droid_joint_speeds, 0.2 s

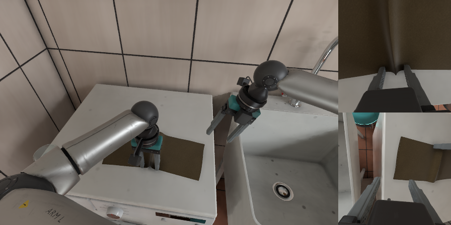R joints 81 11 -82 84 87 -79 -107, 418 105 112, -1 30 -95, 4 95 30, 60. L joints 33 70 -44 112 71 -88 33, 336 316 14, -1 0 -100, -3 -100 0, 39. Torso joints 259. Camera 30 215 553, 72 10 -69, 14 -99 1

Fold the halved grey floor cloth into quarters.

[0.00, 0.00, 0.00, 0.00, 0.00, 0.00, 0.00, 0.25, 0.00, 0.00, 0.00, 0.00, 0.00, 0.00, 0.00, 0.63, 0.000]
